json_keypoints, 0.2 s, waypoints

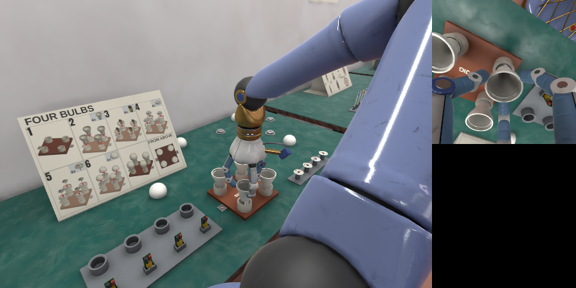R 362 -262 93, 0 0 -100, 0 100 0, 48, tips 0 -32 146, 28 16 146, -27 16 146. Base. Camera 24 125 491, 68 -57 -47, -65 -76 -2
{"arm": {"points": [362.5, -261.8, 213.1, 362.4, -295.6, 93.1, 362.4, -227.7, 93.2], "thumb": [0.0, -31.9, 146.4], "index": [27.8, 16.0, 146.1], "middle": [-27.5, 16.1, 146.2]}, "base": [0.0, 0.0, 0.000]}

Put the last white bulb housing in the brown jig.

{"arm": {"points": [362.2, -261.4, 204.6, 362.2, -287.9, 84.6, 362.2, -234.8, 84.6], "thumb": [0.0, -23.4, 143.4], "index": [16.9, 10.0, 142.4], "middle": [-16.5, 9.9, 142.4]}}
